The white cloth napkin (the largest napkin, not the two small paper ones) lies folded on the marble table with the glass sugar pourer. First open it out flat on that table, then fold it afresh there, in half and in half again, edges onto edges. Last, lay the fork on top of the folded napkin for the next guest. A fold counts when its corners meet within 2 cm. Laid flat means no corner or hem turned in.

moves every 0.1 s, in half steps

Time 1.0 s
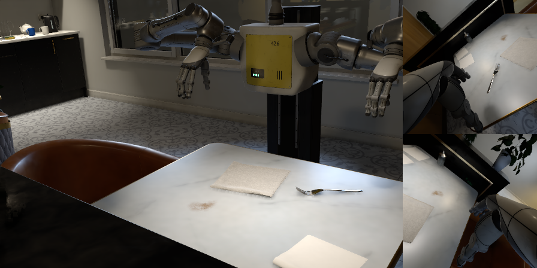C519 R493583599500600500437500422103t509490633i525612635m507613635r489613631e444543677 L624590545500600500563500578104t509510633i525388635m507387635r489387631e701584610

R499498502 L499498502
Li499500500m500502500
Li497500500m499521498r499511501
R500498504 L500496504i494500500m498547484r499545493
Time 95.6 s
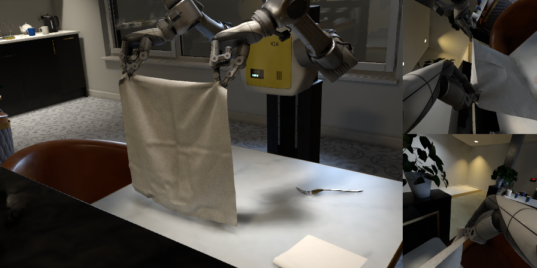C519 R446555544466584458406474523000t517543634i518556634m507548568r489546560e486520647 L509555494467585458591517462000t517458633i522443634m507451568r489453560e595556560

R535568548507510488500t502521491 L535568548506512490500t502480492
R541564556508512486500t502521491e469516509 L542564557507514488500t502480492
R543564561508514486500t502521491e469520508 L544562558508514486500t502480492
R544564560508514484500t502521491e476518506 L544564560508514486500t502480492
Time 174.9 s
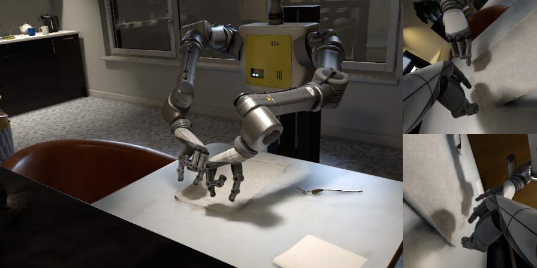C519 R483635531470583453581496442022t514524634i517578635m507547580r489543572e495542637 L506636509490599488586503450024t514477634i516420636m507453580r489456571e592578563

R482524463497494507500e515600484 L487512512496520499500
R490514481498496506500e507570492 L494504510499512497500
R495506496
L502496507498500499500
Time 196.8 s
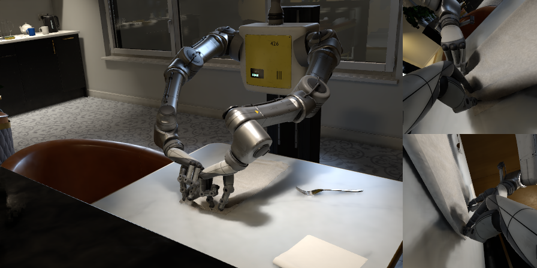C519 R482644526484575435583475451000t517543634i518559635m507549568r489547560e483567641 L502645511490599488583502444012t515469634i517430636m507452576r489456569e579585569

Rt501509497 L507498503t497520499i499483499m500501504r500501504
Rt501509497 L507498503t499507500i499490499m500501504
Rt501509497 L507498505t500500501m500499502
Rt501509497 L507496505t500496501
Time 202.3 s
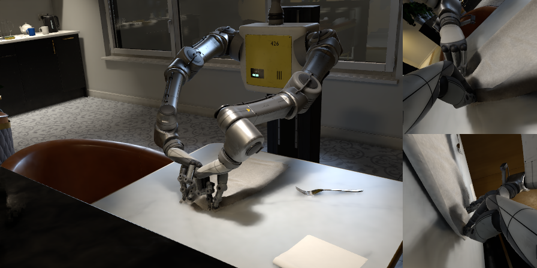C519 R482644526484575435583475451000t517543634i518559635m507549568r489547560e483567641 L499645514493599489582499443000t517458635i518444636m507453570r489455562e573582571

R500494504502500501500t501509497 L503504508t504469486m500499497
R500492504t501509497 L503496508t504469486r500499498
R502488505502500501500t501509497 L503488508t504469486m500499499r500499499
R503480510502502501500t501509497 L505476508499500502500t504469486
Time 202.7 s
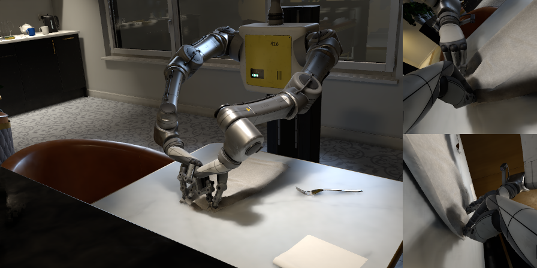C519 R482643526484575436583476450000t517543634i518559635m507549568r489547560e483565641 L499644514494599489582499443000t517458635i518444636m507452568r489454560e574582571

R505470515503502503500t501509497 L511464511498500506500t503475490i505524489
R508460518505500504500t501510497 L518458513497500507500t502480493i503520492
R512458520507500505500t501512496i502489496 L521460517497500507500t502477491i504523490
R508466518505502504500t501514495i502487495 L518466515498500506500t503475489i504526488e542504486
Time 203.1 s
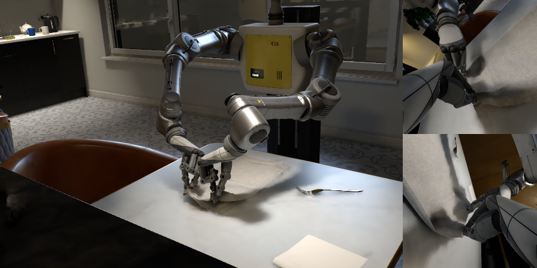C519 R484635529481577439583480449000t517543634i518559635m507549568r489547560e480554642 L502636516489599487582501443000t517458635i520444636m507452568r489454560e587587567

R503478514503502503500t502516494i503485494 L511478511499500504500t503472488i503528486
R501488509504500501500t501514495i502487495 L506488507t503473488i504527487
Rt501509497i501492497 L502496505t502481493i503518492m500500499
R500498504t501509497 Lt502484495i503515494
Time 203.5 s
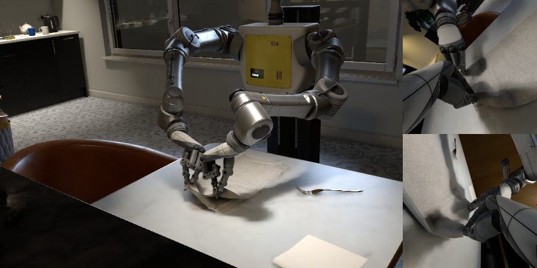C519 R484634530480578441584482448000t517543634i518559635m507549568r489547560e481549642 L503634516488598487582502443000t517458635i518444636m507451567r489454560e592587565

Rt501509497 Lt502484494i503515494
Rt501509497 Lt502484495
Rt501509497 Lt502484495
Rt501509497 Lt502484495m500500501
R499498502t501509497 Lt502484495
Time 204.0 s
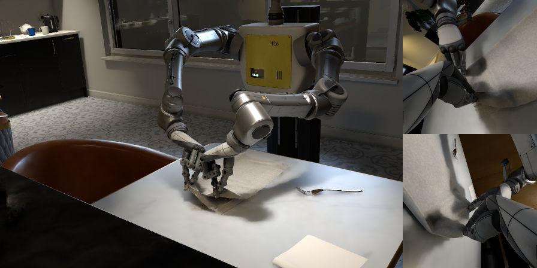C519 R484634530480578441584482448000t517543634i518559635m507549568r489547560e481549642 L503634516488598487582502443000t517458635i520443636m507452567r489454560e592587565

Rt501509497 Lt502483494i501518493
Rt501509497 Lt502484494i501517493
Rt501509497 Lt502484495i502516494
Rt501509497 Lt502484494
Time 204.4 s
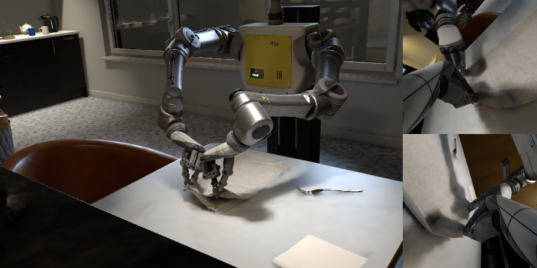C519 R484634530480578441584482448000t517543634i518559635m507549568r489547560e481549642 L503634516488598487582502443000t517458635i518444636m507452568r489454560e591587565

Rt501509497 Lt502484494
Rt501509497 Lt502484495
Rt501509497 Lt502484495
Rt501509497 Lt502484495
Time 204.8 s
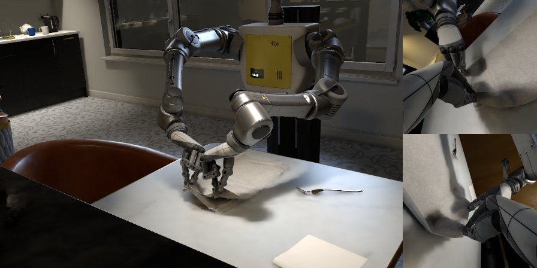C519 R484634530480578441584482448000t517543634i518559635m507549568r489547560e481549642 L503634516488598487582502443000t517458635i520444636m507452568r489454560e591587565

Rt501509497 Lt502484495
Rt501509497 Lt502484495
R500498504t501509497 Lt502485495
Rt501509497 Lt502484494
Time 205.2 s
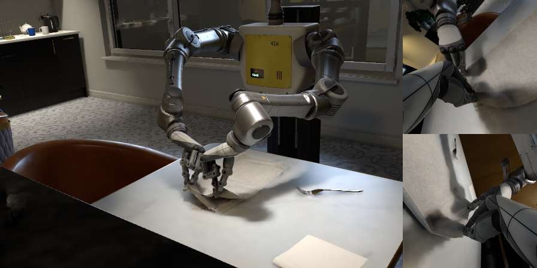C519 R484634530480578441584482448000t517543634i518559635m507549568r489547560e481549642 L503634516488598487582502443000t517457635i520443636m507452568r489454560e591587565

Rt501509497 Lt502484494
Rt501509497 Lt502484494
Rt501509497 Lt502484495
Rt501509497 Lt502484495
Rt501509497 Lt502484495
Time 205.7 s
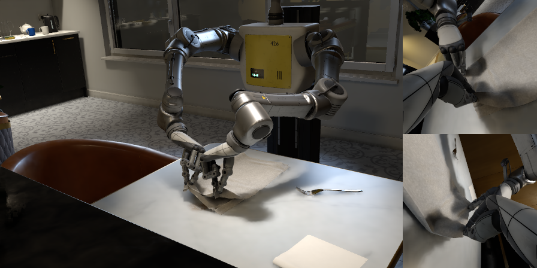C519 R484634530480578441584482448000t517543634i518559635m507549568r489547560e481549642 L503634516488598487582502443000t517457635i520443636m507452568r489454560e591587565

Rt501509497 Lt502484494
Rt501509497 Lt502484494
Rt501509497 Lt502484494
Rt501509497 Lt502484495
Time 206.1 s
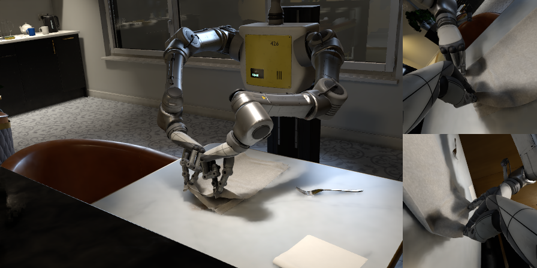C519 R484634530480578441584482448000t517543634i518559635m507549568r489547560e481549642 L503634516488598487582502443000t517458635i520444636m507452568r489454560e591587565

Rt501509497 Lt502484495
Rt501509497 Lt502484495
Rt501509497 Lt502484494
Rt501509497 Lt502484494
Rt501509497 Lt502484494
Rt501509497 Lt502484495
Rt501509497 Lt502484495
Rt501509497 Lt502484495
Rt501509497 Lt502484494
Rt501509497 Lt502484494
Rt501509497 Lt502484494
Rt501509497 Lt502484495
Rt501509497 Lt502484495
Rt501509497 Lt502484495
Rt501509497 Lt502484494
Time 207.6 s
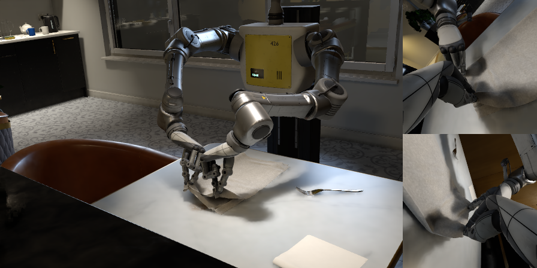C519 R484634530480578441584482448000t517543634i518559635m507549568r489547560e481549642 L503634516488598487582502443000t517458635i520444636m507452568r489454560e591587565

Rt501509497 Lt502484494
Rt501509497 Lt502484494
Rt501509497 Lt502484495
R499500502498500499500t501509497 L499500502t502484495
R497506501t501509497 L497504501502500501500t502484495
R494514498496500499500t501509497 L496512499t502484494
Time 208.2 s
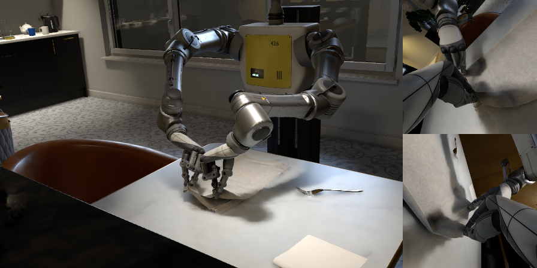C519 R483635529480578440584481448000t517543634i518559635m507549568r489547560e481550642 L503635516488599488582503443000t517458635i520444636m507452568r489454560e590587565

R493522491495500496500t501509497 L493522495502500501500t502484494
R494528489493498495500t501509497 L492526493502500501500t502484494
R495530492493498495500t501510497 L491526495502500501500t502483494i501518493
R493526495t501510497 L494524498t502480492i501520491
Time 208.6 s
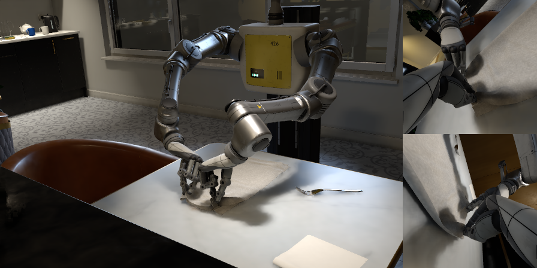C519 R482641526483576437583477450000t517544634i518559635m507549568r489547560e482560641 L501641514487599490582504443000t517458635i520444636m507452568r489454560e584586567

R496520499496500499500t501509497 L497522501t502484495i501516494
R497514501496500499500t501509497 L501516503t502484495
R499510502t501509497 L500510504t502484495
R500506504498500499500t501509497 L500506506t502484495i498515494
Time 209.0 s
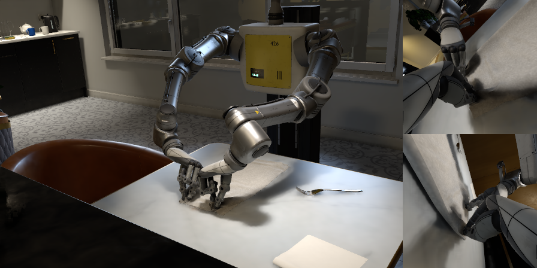C519 R481644525484575436583475450000t517544634i518559635m507549568r489547560e483567640 L500644513487599489582504443000t517458635i523445636m507452568r489454560e580586569

Rt501509497 Lt502482494i498517493
Rt501509497 Lt502479492i500520491
Rt501509497 Lt503475490i502523489
Rt501509497 Lt503473489i502525488
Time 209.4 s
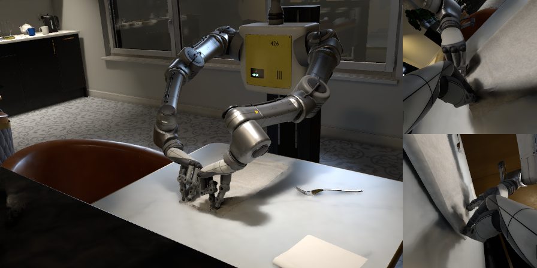C519 R481644526484575436583475450000t517544634i518559635m507549568r489547560e483567641 L500644513488599489582504443000t517458635i519445636m507452568r489454560e579585569

Rt501509497 Lt503476490i503523489r500500501
Rt501509497 L505504504t500491496i500506497m500501505r500502504
Rt501509497 L506504500t498511499i499485500m500501506r500501507
Rt501509497 L509504499t497519499i498477500m500502509r500502509
Rt501509497 L510502502t496523500i498476500m500500507r500502507
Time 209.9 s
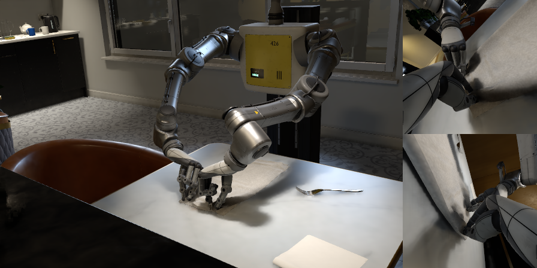C519 R481644526484575436583475450000t517544634i518559635m507549568r489547560e483567641 L501645512487599489582504443003t517462633i517433635m507453575r489455567e578585569

Rt501509497 L512500502500500500500t496522500m499500505r500501504
Rt501509497 L513502501t497517500i500496500
Rt501509497 L511502500t498512500i500501500
Rt501509497 L510500502i500502500m500500501
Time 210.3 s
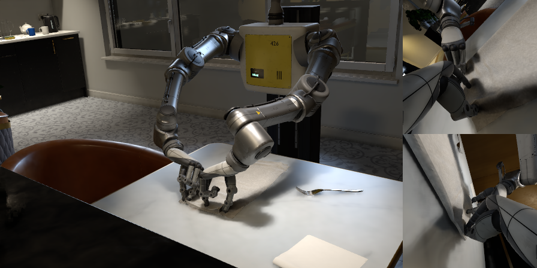C519 R481644526484575436583475450000t517544634i518559635m507549568r489547560e483567641 L502645511487599489582504443029t513482633i516419635m506453580r489457571e578584569

Rt501509497 L512500502t500495500i500505499
Rt501509497 L513502501t501483499i501512498m500500497r500500497
Rt501509497 L513502501t502476497i502518496
Rt501509497 L509502505t502479496i502515496m500500496r500500497
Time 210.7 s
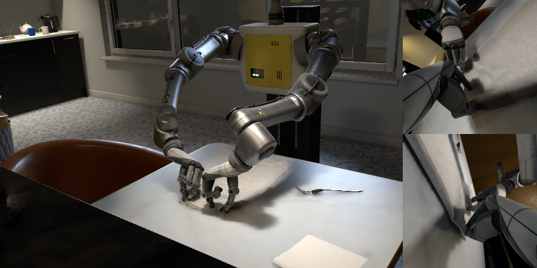C519 R482644525484575436583475450000t517544634i518559635m507549568r489547560e483567640 L504645510488599489582504443012t515471633i517431633m506453577r489456569e578583569

Rt501509497 L508500507t501489498i501506499m500500497r500500497
R500496504t501509497 L509494505t499499501i499499502m500500497r500500497
Rt501509497 L506484507t498504502i499495502m500500497r500500497
Rt501509497 L503472508t498504502i499497501m500500497r500499497
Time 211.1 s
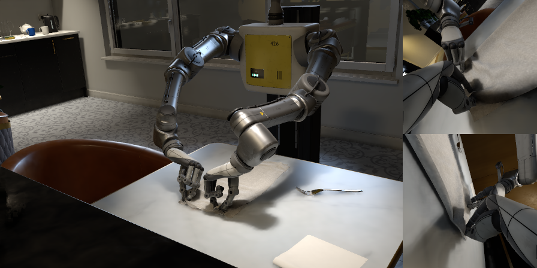C519 R481644525484575436583475450000t517544634i518559635m507549568r489547560e483567641 L504644510488599489582504443001t517462632i518435633m507453573r489456565e579584568

Rt501509497 L503462508t498509502i498492502m500500506r500500505
Rt501509497 L503466508t498511502i499490502
R500498506t501509497 L503480508t498512501i499489501r500500506
Rt501509497 L503492508
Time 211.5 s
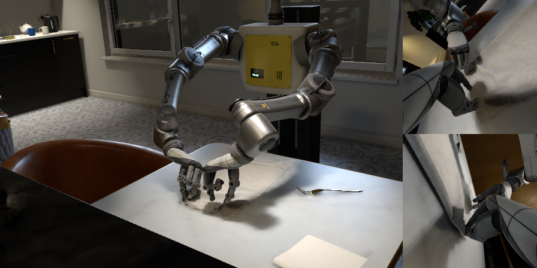C519 R481644525484575436583475450000t517544634i518559635m507549568r489547560e483567641 L505639510488599489582504443018t515473634i516424635m507454579r489456570e583583567

Rt501509497 Lm500499501r500500501
Rt501508497
Rt501509497 Lt500501500m500500501
Rt501509497
Rt501509497
Rt501509497
Rt501509497
Rt501509497
Rt501509497
Rt501509497 L503496510t500499500i500501500
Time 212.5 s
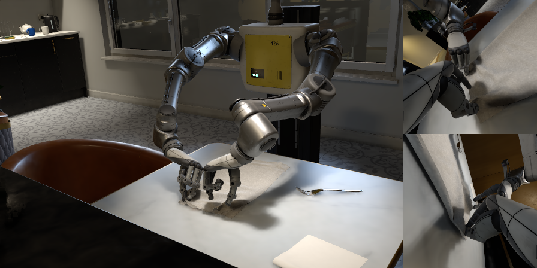C519 R481645525484575436583475450000t517543634i518559635m507549568r489547560e483567641 L505639510487599489582504443024t514477634i516421635m507453580r489456571e583583567

Rt501509497 L513490516503496499500t501495500i500504500
Rt501509497 L529482524503492497500
Rt501509497 L553470540506484496500t501496500i500505500e605534482
Rt501509497 L570460557510478495500t501497500i500505500
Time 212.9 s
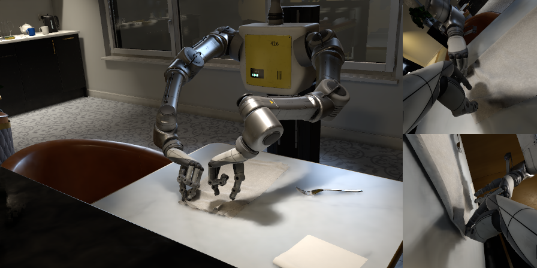C519 R481645525484575436583475450000t517543634i518559635m507549568r489547560e483567641 L510636514490599490586503448018t515473634i516424635m507453580r489456571e597589564

Rt501511496i502490496 L582456566514474492500t501497500i500505500
Rt501509497i502492497 L583456568514474492500t501497500i500505500
Rt501509497 L582464572511476494500t501497500i500505500
Rt501508497 L580476578508478495500t500497500i500505500
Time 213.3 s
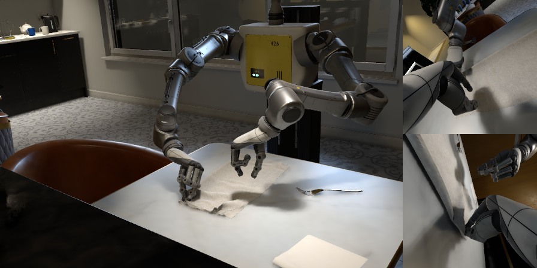C519 R481645525484575436583475450000t517544634i518559635m507549568r489547560e483567641 L527628528496600496594502465011t515469634i517431636m507453580r489456571e625593564

Rt501508497 L577490583508480497500t500497500i500505500
Rt501508497 L575500589504482500500t500497500i500505500
Rt501509497 L572506592504482501500t501497500i501505500
Rt501509497 L572508592504482501500t501496500i501505500
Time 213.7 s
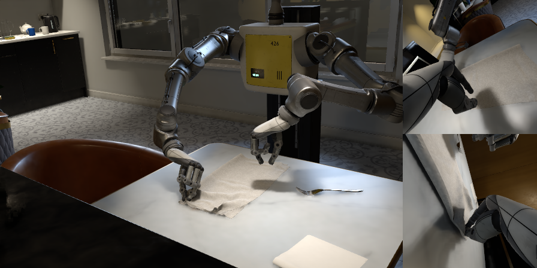C519 R481645525484575436583475450000t517544634i519559635m507549568r489547560e484568641 L543627546497600498598502479004t516466634i517437636m507453580r489456571e648595570

Rt501509497 L572508592503484499500i501505500
Rt501509497 L570508591503484499500t500497500i500505500
Rt501509497 L564516584503486499500t500497501i500505500
Rt501509497 L557526575503488499500t500496500
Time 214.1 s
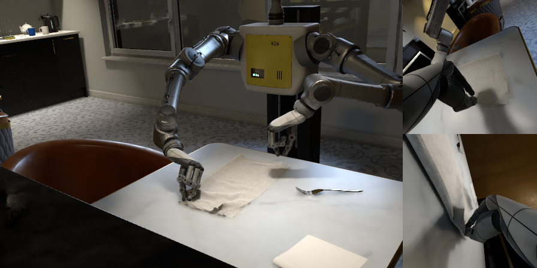C519 R481644526484575436583475450000t517544634i519559635m507549568r489547560e484568641 L557629564498600498599502490000t517462634i518443636m507453580r489456571e668593579

Rt501509497 L541538561t501495500
Rt501509497 L528542545t501495500
Rt501509497 L516538532t501495500
Rt501509497 L509526521500500500500t500497499i500504499
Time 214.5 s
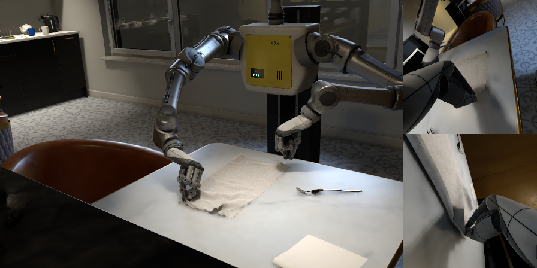C519 R481645526484575436583475450000t517544634i519559635m507549568r489547560e484568640 L564637574498600499600502493000t517457635i518444636m507453580r489456571e676596586

Rt501509497 L504514512t500495498i501506498m500500498r500500498
Rt501509497 Lm500500497r500500497
Rt501509497 Lm500500496r500500497
Rt501509497 Lm500500497r500500497
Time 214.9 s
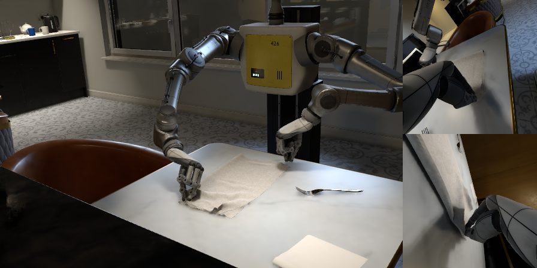C519 R481645525484575436583475450000t517544634i519559635m507549568r489547560e484568640 L565640575498600499600502493000t517457634i518445636m507453577r489456568e677597588

Rt501509497 Lm500500497r500499497
Rt501509497
Rt501509497 L500498500
Rt501509497 L499498497t501496499
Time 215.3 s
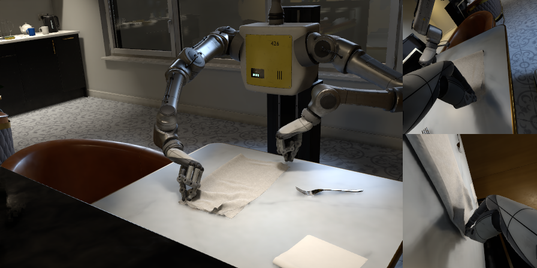C519 R481645525484575436583475450000t517544634i519559635m507549568r489547560e484568640 L565640575498600499600502493000t517457634i518445636m507453574r489455566e677597588

Rt501509497 Li501504499
Rt501509497
Rt501509497
Rt501509497
Rt501509497 Lt501496498
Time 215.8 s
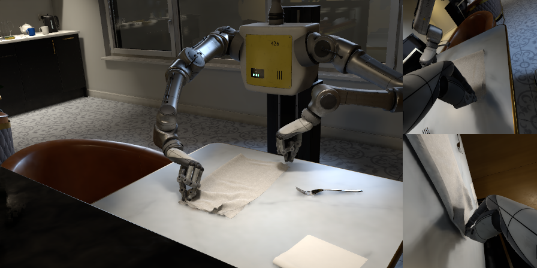C519 R481645526484575436583475450000t517544634i519559635m507549568r489547560e484568641 L565639574498600499600502493000t517457635i518445636m507453574r489455566e676597587

Rt501509497 L499502502
Rt501509497 L499506502
Rt501509497 L501512503t501496499
Rt501509497 L501514503t501496499
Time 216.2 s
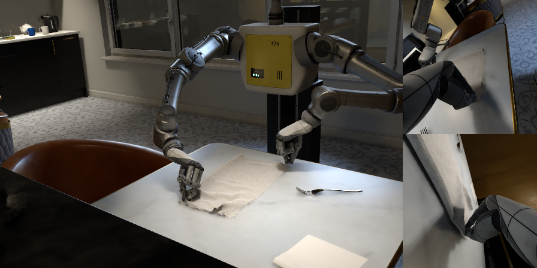C519 R481645526484575436583475450000t517544634i519559635m507549568r489547560e484568640 L565642574498600499600502493000t517458634i518445636m507453574r489455566e676598588

Rt501509497 L501512503
Rt501509497 L499508502t501496499
Rt501509497
Rt501509497
Rt501509497 L501498503i501503499
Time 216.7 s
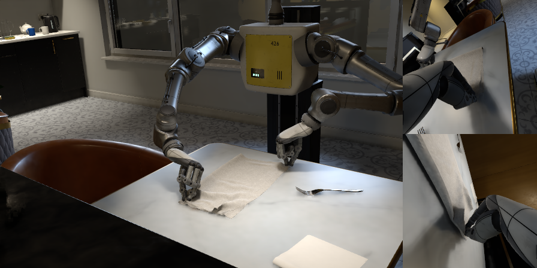C519 R481645525484575436583475450000t517544634i519559635m507549568r489547560e484568640 L565643574498600499600502493000t517458634i518445636m507453574r489455566e676599588

Rt501509497
Rt501509497 Lt501497498i500502499
Rt501509497 Lt501497499i500500499
Rt501509497 L499502502m500500501r500500501
Rt501509497 L501504503t501495499i500500499
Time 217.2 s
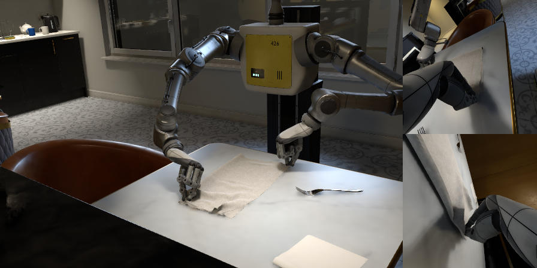C519 R481645526484575436583475450000t517544634i519559635m507549568r489547560e484568640 L565644574498600499600502493000t517460634i519447635m507453574r489455566e676599589

Rt501509497 L501506503m500499500
Rt501509497 L501504503i500499500
Rt501509497 L499502502t501496498
Rt501509497 L499500502t502491497i501506498
Rt501509497 Lt503483494i502513494m500500499r500500499
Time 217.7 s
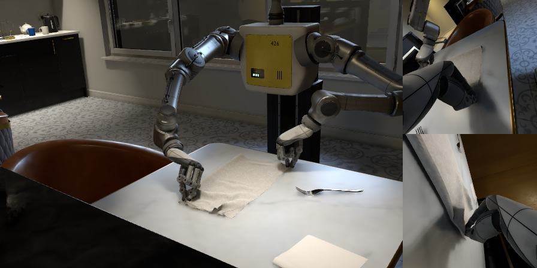C519 R481645526484575436583475450000t517544634i519559635m507549568r489547560e484568640 L565645574498600499600502493000t517459634i519448635m507452574r489455566e676600589

Rt501509497 Lt504478492i503518491m500500497r500499497
Rt501509497 Lm500500497
Rt501509497 Lm500500497r500499497
Rt501509497 Li504519491m500500497r500499497
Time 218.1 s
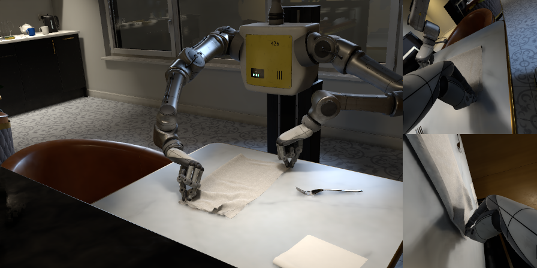C519 R481645526484575436583475450000t517544634i519559635m507549568r489547560e484568640 L565645574498600499600502493000t517457634i518447635m507452571r489454563e676600589

Rt501509497
Rt501509497 L499500502t502479492i504520491m500499498
Rt501509497 L500500504t502479492r500500499
Rt501509497 L503500510t502479493
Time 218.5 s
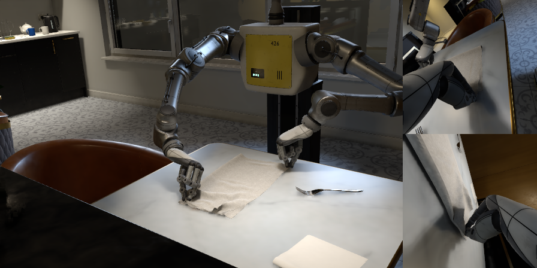C519 R481645526484575436583475450000t517544634i519559635m507549568r489547560e484568640 L565645574498600499600502493000t517457634i518446635m507451568r489453561e676600589

Rt501509497 L503500514t502479493
Rt501509497 L504500517t502479492
Rt501509497 L504502517t502480492
Rt501509497 L504502517t502480492
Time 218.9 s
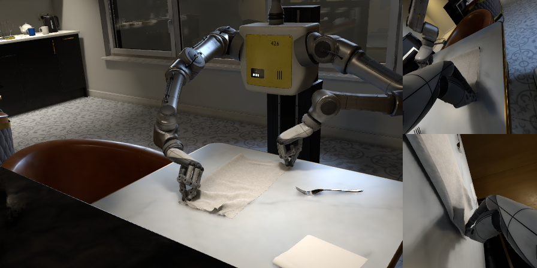C519 R481645526484575436583475450000t517544634i519559635m507549568r489547560e484568640 L566645577498600499600502493000t517456634i518446635m507451568r489454560e678600590

Rt501509497 L503502514t502480492
Rt501509497 Lt502480492
Rt501509497 L502496505t502480492
Rt501509497 L503486503t502480492
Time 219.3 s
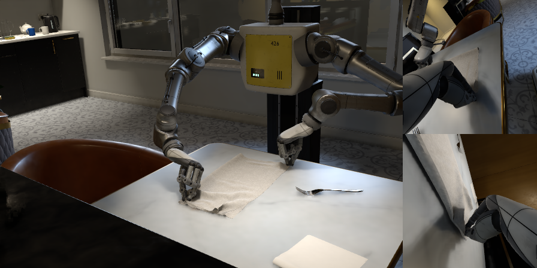C519 R481645526484575436583475450000t517544634i519559635m507549568r489547560e484568640 L566644578498600499600502493000t517456634i518446635m507451568r489454560e678600590

Rt501509497 L499474497t502480492
Rt501509497 L494464487t502480492
Rt501509497 L490464481t502480492
Rt501509497 L488468476t502480492
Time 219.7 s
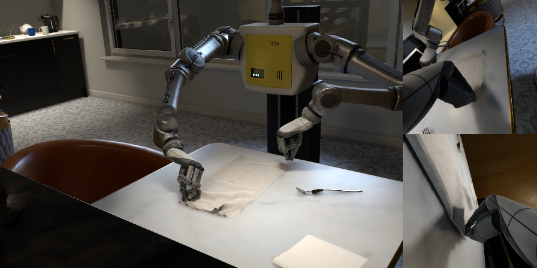C519 R481645526484575436583475450000t517544634i519559635m507549568r489547560e484568640 L565638575498600499600502493000t517456634i518446635m507451568r489454560e677596588

Rt501509497 L492478482t503485494i503515494m500500498r500499499
Rt501509497 L497488492t501494498i501506498m500499497r500499498
Rt501508498 Lt500498499i499502499m501500500r499500500
Rt501509497 Lt500498499i498503499m500501504r500502503
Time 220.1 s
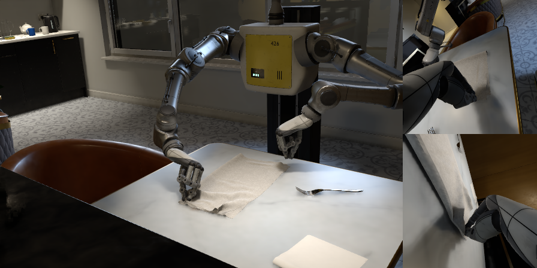C519 R481645525484575436583475450000t517544634i519559635m507549568r489547560e484568640 L564636573498600499600502493000t517457634i518445636m507451567r489453559e676594586

Rt501509497 Li500503499m500502505r500502504
Rt501508497 L499500504499500497500t501497498m500501504r500501504
Rt500508497 L499504504499500491500m500500503
Rt501508497 L498514506498500482500m500500502
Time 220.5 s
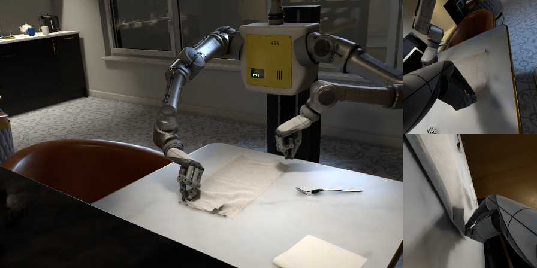C519 R481645526484575436583475450000t517544634i519559635m507549568r489547560e484568640 L564637573502600498600498493000t517459634i519446635m507452572r489455564e675594585

Rt501508497 L497524507499500474500r500501501
Rt501509498 L497526507498500471500
Rt500509498i500492498 L498524506497500473500t501496499
Rt501508497 L498518506498500482500i501501500m500500501
